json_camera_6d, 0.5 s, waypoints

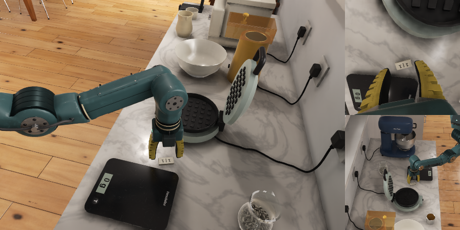R -21 117 707, -6 71 70, 99 -4 13, 60. Base. Camera 622, 6 -71 -70
{"arm": {"position": [-0.021, 0.117, 0.707], "rotation": [-0.120, -0.705, 0.699, 0.991, -0.042, 0.128], "gripper": 0.060}, "base": [0.000, 0.000, 0.000]}

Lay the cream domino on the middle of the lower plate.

{"arm": {"position": [-0.020, 0.141, 0.732], "rotation": [-0.129, -0.705, 0.698, 0.990, -0.049, 0.134], "gripper": 0.059}, "base": [0.000, 0.000, 0.000]}
